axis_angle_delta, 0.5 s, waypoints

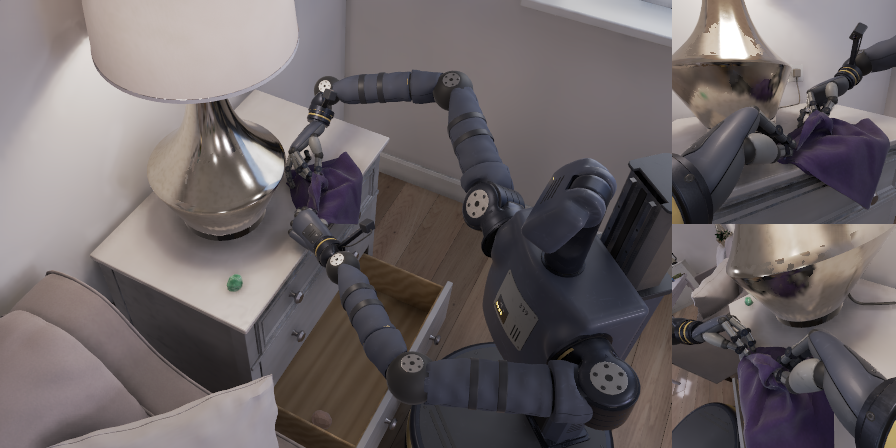R 384 -537 777, -11 76 -64, 99 5 -11, 0, tips 18 43 123, 26 52 126, 6 45 124, -13 102 123, -22 42 51. L 420 -428 759, -20 -75 -63, -60 60 -52, 0, tips 14 -42 126, 25 -48 125, 6 -52 127, -10 -43 56, -22 -42 51. Camera 692 661 2007, -19 -63 -75, -96 28 1

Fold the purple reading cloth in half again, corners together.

right position: 0.0 0.1 -0.3; rotation: 0.27 0.96 0.12 0.8; thumb: 0.2 2.9 -1.6; index: -0.8 -1.9 -0.9; middle: -0.1 -1.2 -0.8; ring: -0.3 0.4 -0.3; little: 0.0 0.0 0.0
left position: 0.0 -0.1 -0.2; rotation: 0.92 -0.38 -0.02 0.1; thumb: 0.6 -3.9 -1.9; index: -0.8 1.7 -0.9; middle: -0.2 2.2 -1.3; ring: -0.1 0.0 0.0; little: 0.1 0.1 0.0
